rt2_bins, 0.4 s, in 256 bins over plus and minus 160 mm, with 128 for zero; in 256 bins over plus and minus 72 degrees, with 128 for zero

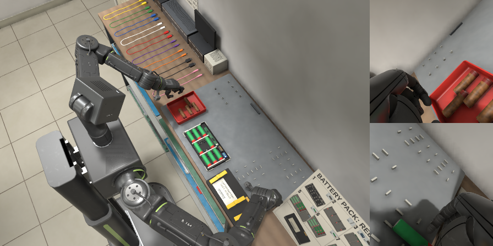R 512 -362 47, -18 0 -98, 98 5 -18, 10, tips 13 23 104, 13 56 105, 5 36 62, -8 34 55, -18 33 50. L 430 271 101, 10 -1 -99, -99 10 -10, 13, tips 14 -21 90, 14 -57 92, 5 -36 62, -9 -34 55, -18 -32 50. Base. Camera 103 -617 1370, 19 49 -85, 88 -47 -7

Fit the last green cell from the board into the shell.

0 127 128 122 128 128 128 212 128 126 128 128 130 128 128 128 128 128 128 128 128 128 128 128 128 128 128 128 128 216 128 128 128 128 128 128 128 128 128 128 128 128 128 128 128 128 128 128
